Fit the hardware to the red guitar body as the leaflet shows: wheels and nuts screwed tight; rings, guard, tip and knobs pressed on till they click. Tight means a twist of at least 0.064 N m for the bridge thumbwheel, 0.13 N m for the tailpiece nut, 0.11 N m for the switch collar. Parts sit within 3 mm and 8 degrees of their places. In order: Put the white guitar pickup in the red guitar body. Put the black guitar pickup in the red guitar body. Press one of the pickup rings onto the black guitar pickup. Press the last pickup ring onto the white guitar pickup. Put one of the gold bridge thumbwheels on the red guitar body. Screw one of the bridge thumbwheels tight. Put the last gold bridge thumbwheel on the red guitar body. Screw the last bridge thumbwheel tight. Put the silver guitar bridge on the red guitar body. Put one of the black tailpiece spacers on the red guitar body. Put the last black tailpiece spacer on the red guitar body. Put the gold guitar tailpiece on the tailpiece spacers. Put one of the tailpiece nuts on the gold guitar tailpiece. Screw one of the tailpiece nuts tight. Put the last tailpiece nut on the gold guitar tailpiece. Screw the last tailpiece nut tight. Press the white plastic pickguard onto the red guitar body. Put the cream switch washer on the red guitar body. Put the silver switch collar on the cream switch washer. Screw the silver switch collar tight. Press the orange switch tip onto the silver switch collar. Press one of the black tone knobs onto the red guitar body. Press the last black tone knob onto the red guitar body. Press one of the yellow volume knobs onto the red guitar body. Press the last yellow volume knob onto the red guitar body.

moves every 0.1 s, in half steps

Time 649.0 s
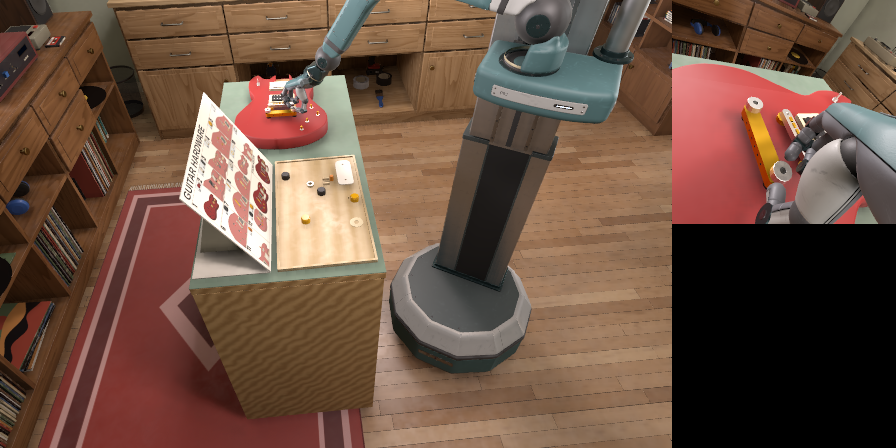C547 R464707575486598486427500569017t517524606i517570607m506544574e542587539

R499480499
R499462499
R500458500
R503468500
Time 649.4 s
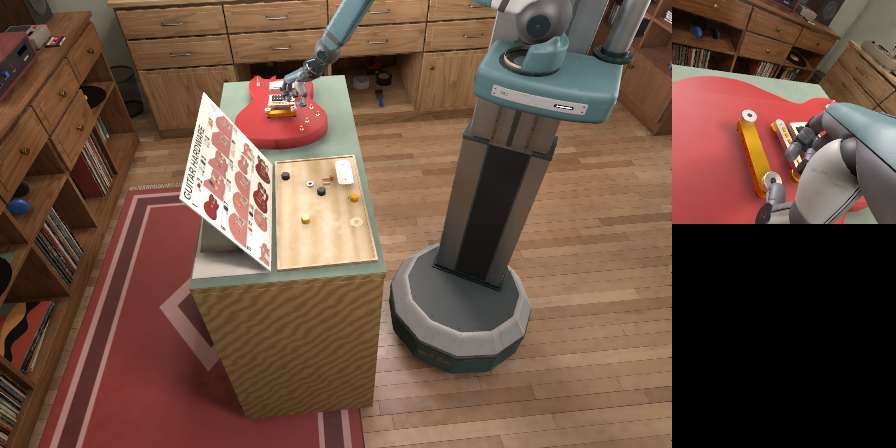C547 R464701575486598486427500569017t517524606i517570607m506544574e544582539

R500482500
hold
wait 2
R501500501
Rt500498504i499503506
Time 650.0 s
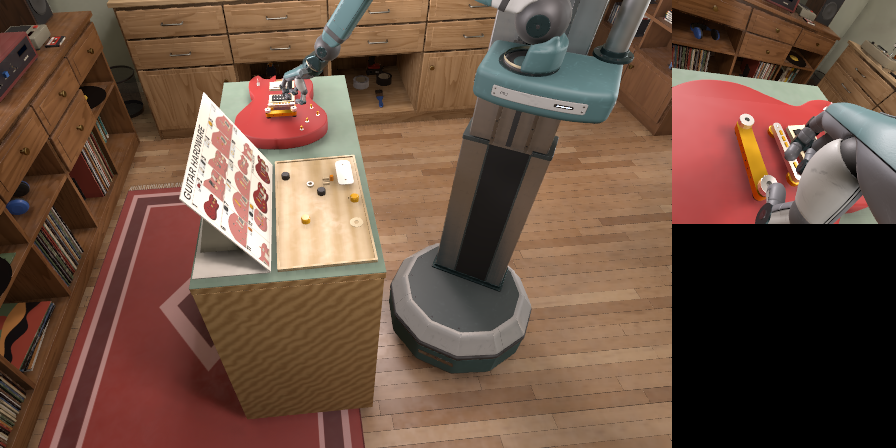C547 R464699575486598486427500569018t517524606i517570608m506544574e544580538

Rt501489514i498514515
Rt502476517i498527516
Rt501470512i500530508
Rt500474504i501519502
